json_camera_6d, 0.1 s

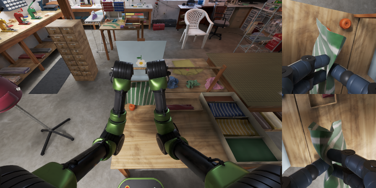R 72 -67 691, 2 43 90, -7 90 -43, 0, tips 0 -8 143, 12 6 145, -12 6 145. L -84 -64 694, -2 44 90, -8 -90 43, 0, tips 0 9 143, 12 -8 145, -12 -8 145. Base. Head 0 48. Camera 881, 0 -67 -74
{"right": {"position": [0.072, -0.067, 0.691], "rotation": [0.997, 0.055, -0.045, -0.069, 0.900, -0.431], "gripper": 0.000, "thumb": [0.000, -0.008, 0.143], "index": [0.012, 0.006, 0.145], "middle": [-0.012, 0.006, 0.145]}, "left": {"position": [-0.084, -0.064, 0.694], "rotation": [-0.996, 0.063, -0.057, -0.082, -0.898, 0.432], "gripper": 0.000, "thumb": [0.000, 0.009, 0.143], "index": [0.012, -0.008, 0.145], "middle": [-0.012, -0.008, 0.145]}, "base": [0.000, 0.000, 0.000], "head": [-0.001, 0.837]}

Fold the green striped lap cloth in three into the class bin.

{"right": {"position": [0.070, -0.118, 0.702], "rotation": [0.997, 0.052, -0.048, -0.066, 0.924, -0.376], "gripper": 0.000, "thumb": [0.000, -0.007, 0.143], "index": [0.012, 0.004, 0.144], "middle": [-0.012, 0.006, 0.145]}, "left": {"position": [-0.086, -0.111, 0.709], "rotation": [-0.996, 0.067, -0.053, -0.082, -0.922, 0.378], "gripper": 0.000, "thumb": [0.000, 0.007, 0.143], "index": [0.012, -0.006, 0.144], "middle": [-0.012, -0.007, 0.144]}, "base": [0.000, 0.000, 0.000], "head": [-0.004, 0.837]}
